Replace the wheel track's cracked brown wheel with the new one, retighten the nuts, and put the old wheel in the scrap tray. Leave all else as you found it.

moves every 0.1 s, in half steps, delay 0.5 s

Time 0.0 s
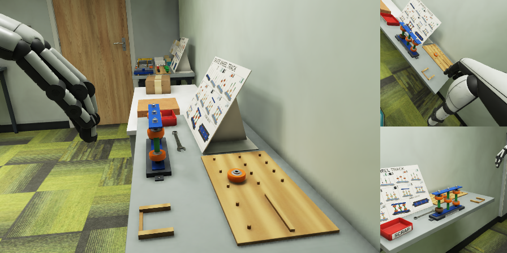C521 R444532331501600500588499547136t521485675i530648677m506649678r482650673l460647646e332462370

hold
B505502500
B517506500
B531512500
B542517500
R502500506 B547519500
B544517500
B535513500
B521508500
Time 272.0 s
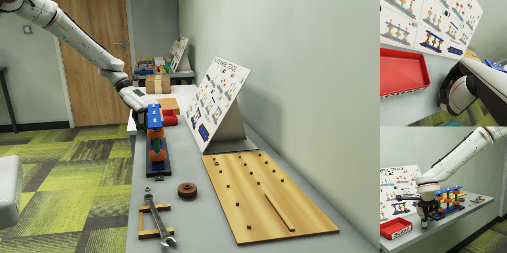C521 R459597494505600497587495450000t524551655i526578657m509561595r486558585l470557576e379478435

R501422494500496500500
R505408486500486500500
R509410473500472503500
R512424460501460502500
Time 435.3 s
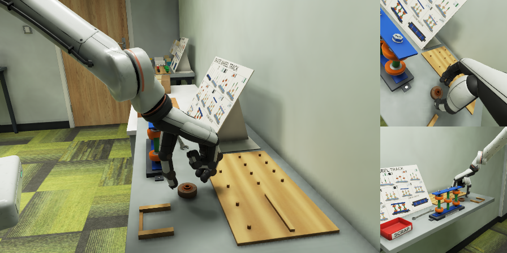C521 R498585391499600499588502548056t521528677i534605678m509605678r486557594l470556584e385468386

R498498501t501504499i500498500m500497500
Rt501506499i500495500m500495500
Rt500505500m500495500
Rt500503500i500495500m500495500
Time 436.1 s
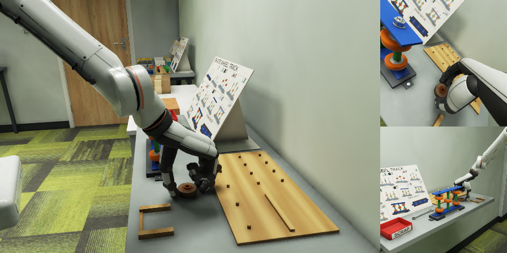C521 R498592391499600499588502547047t522533676i534601678m509600678r486557594l470556584e388470386

Rt501511498i499496499m500496498r500500496l500500496
Rt501516497i500493499m500494498l501500496
Rt501514497i500494498m500494498r500500496l501501496
Rt501515497i499492498m500492498r500500496l501501496
Rr500500496
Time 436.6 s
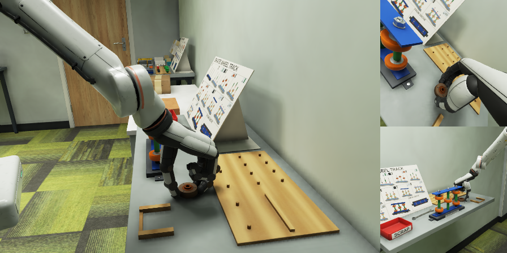C521 R498592391499600499588502547043t521533677i534598678m509597678r486557594l470556584e388470386

Rr500501496l500501497
Rr500501496l500501497
R499496498
R499484498r500501496l500501497
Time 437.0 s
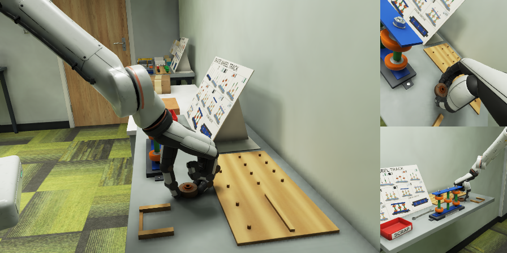C521 R498592391499600499588502547040t522535676i534597678m509597678r486557589l470556580e388470386

R500468500
R498454501
R498444501t500515497r499502499l500501499
R500422500
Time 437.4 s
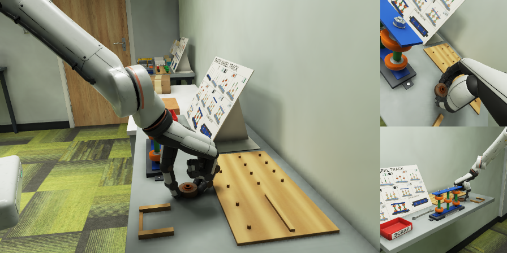C521 R498592391499600499588502547040t522535676i533597678m509596678r486558583l470558575e388470386

R500402500
R498396501
R498402504501498502500
R494424525501494502500
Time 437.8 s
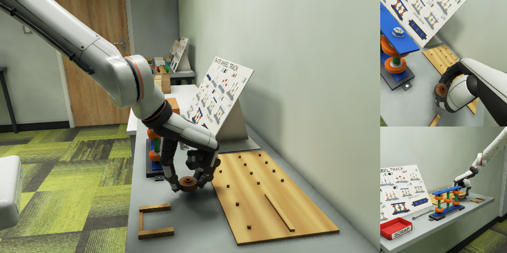C521 R498585391499600499588501547040t522535677i533597678m509596678r486559580l469559573e384468386

R490450549498488501500
R483476579498482501500
R481492599501476502500
R476500613501474502500
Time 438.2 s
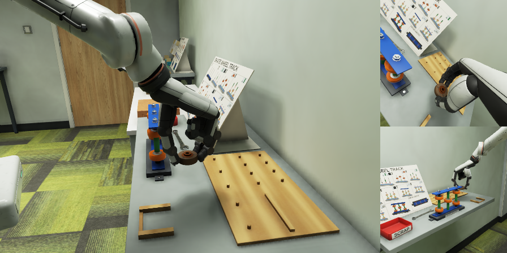C521 R498567391499600499588501547040t521535677i533597678m509596678r486560580l469559572e377465388

R476500615502472499500
R474498617503472500500
R473498618503474500500
R473498618503476500500
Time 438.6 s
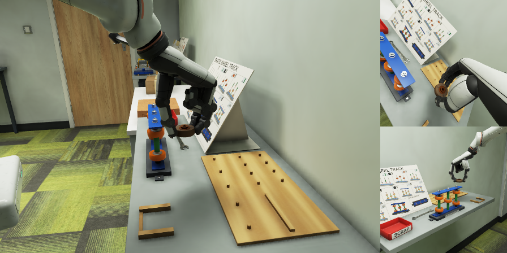C521 R496555401499600498584502555040t521535677i533597678m509596678r486560580l469559572e372464390

R474498617503476500500
R476500618503478500500
R476500618503482500500
R476498618503484500500
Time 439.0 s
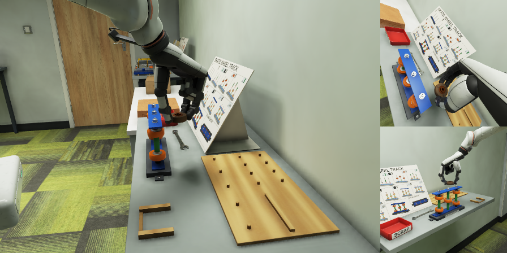C521 R491555426499600498571502571040t521535677i533597678m509596678r486560580l469559572e372464393

R476498618504484499500
R474500617504486499500
R473498618503488500500
R474498617503492500500
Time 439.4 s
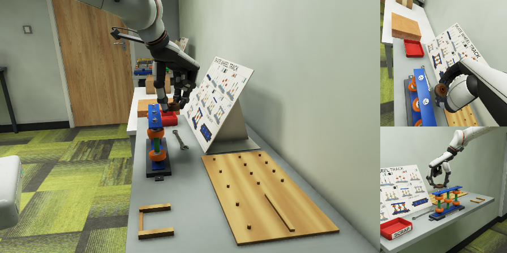C521 R485555452499600497557503582040t521535677i533597678m509596678r486560580l469559572e375465398

R476498618504494499500
R476498615503494498500
R476498615503492498500
R477500607504492499500
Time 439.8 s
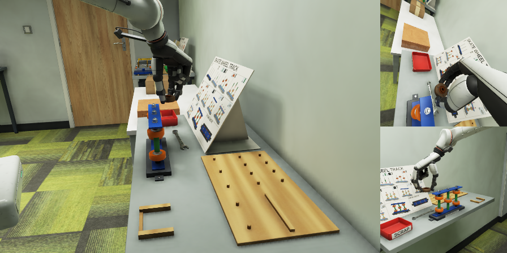C521 R480555479499600497547503588040t521535677i533597678m509596678r486560580l469559572e379467405

R480506594
R486526570504496499500
R490550543
R496578518
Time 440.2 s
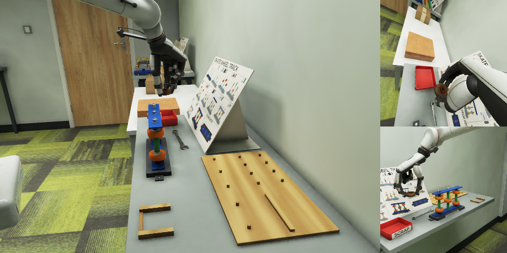C521 R474555505499600497541503591040t521535677i533597678m509596678r486560580l469559572e384471415

R500598503
R501600494
R501590494
R501568494
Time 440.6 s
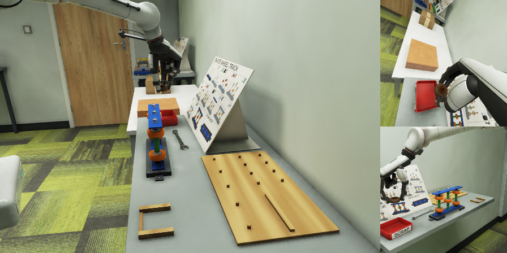C521 R470558526499600497537503593040t521535677i533597678m509596678r486560580l469559572e388477425

R501550494
R501532494
R500522497
R500510497
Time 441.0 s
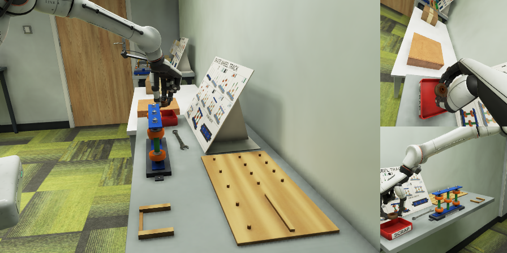C521 R469580528499600498536502593040t521535677i533597678m509596678r486560580l469559572e393481430

hold
hold
Rt501511498i500495499m500494498r500501499
Rt500504500i500498500m500498500
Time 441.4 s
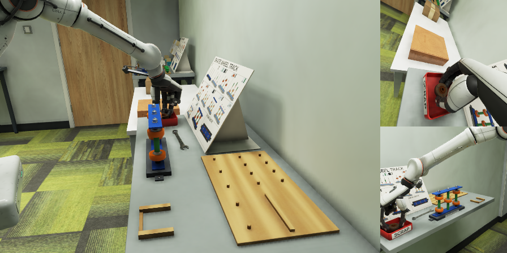C521 R469590528499600499537502593040t521535677i533597678m509596678r486560580l469559572e394483431

Rt500499500i500501500m500501500r500499500
Rt500499500i500501500r500499500
Rt500499500i500502500m500502500
Rt500499500i500502500m500503500
Ri500502500
Ri500502500
Rm500502500
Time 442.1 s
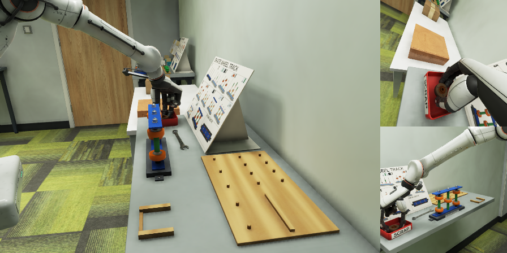C521 R470591528499600499537501593043t521533677i534598678m509597678r486560580l469559572e395483432

R499498498i499502500
R499494498
R500478497m500502501
R500462497i500499500m500500501
R499454498i501499500m500501500r500500505l500499502
R499454498m500500499r500499505l500497508
R498452497r500498510l500498505
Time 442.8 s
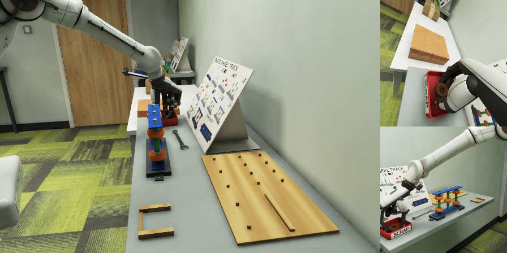C521 R469591528499600499537501593046t521532677i533600678m509600678r486560580l469559572e395483431

R494446492l502497505
R484440480r500499506l502498504
R473430468
R462422458r500500503l500500503
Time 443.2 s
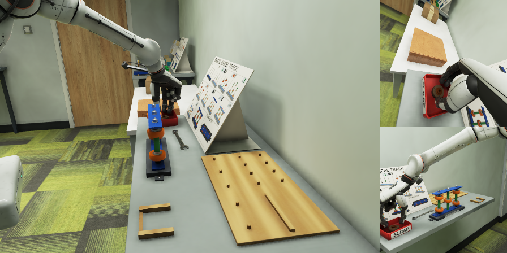C521 R469582528499600499537501593047t521532677i534600678m509601678r486559584l469558575e393481430

R457416452
R459418451l500501502
R462428458
R470442468
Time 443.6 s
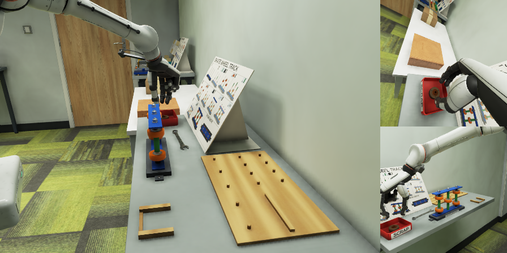C521 R467572525499600499537501593047t521532677i534600678m509601678r486557592l470555581e389478426

R479458476
R488476484
hold
hold
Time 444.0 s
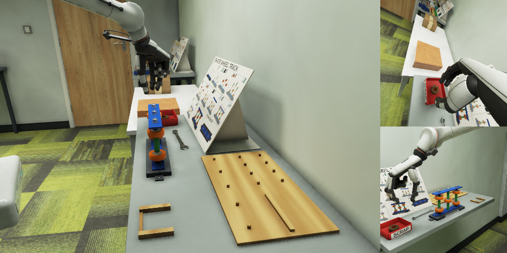C521 R458554516500600500537500593047t521532677i534600678m509601678r486557594l470555584e378469416

hold
hold
hold
R499498496
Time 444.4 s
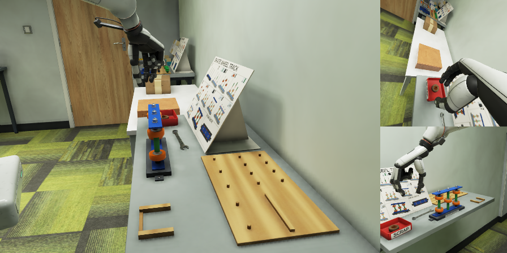C521 R454547511500600499537501593047t521532677i534600678m509601678r486557594l470556584e372466410

hold
hold
R498496497
hold
hold
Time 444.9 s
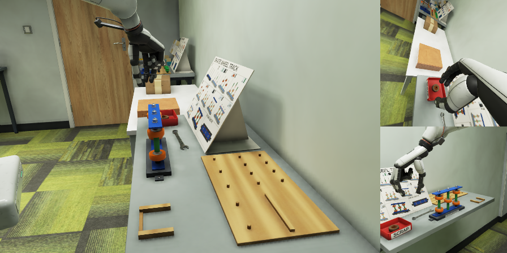C521 R454547512499600499537501593047t521532677i534600678m509601678r486557594l470556584e373466410

hold
hold
hold
hold
hold
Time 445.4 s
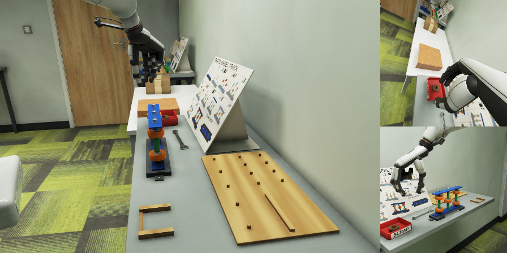C521 R454547511499600499537501593047t521532677i534600678m509601678r486557594l470556584e372466410

hold
hold
hold
hold
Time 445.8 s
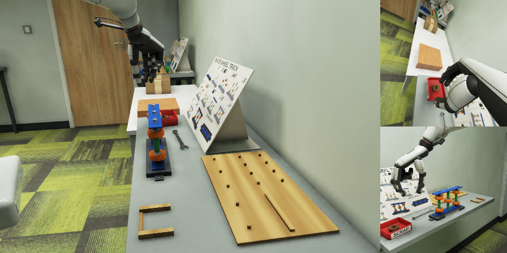C521 R454547511499600499537501593047t521532677i534600678m509601678r486557594l470556584e372466410

hold
hold
hold
hold
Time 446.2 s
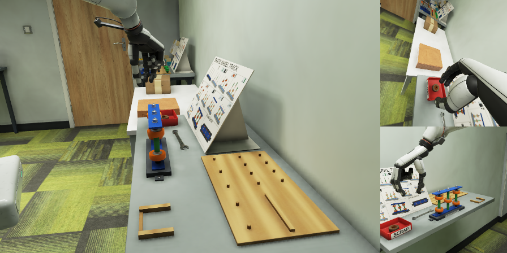C521 R454547511499600499537501593047t521532677i534600678m509601678r486557594l470556584e372466410

done
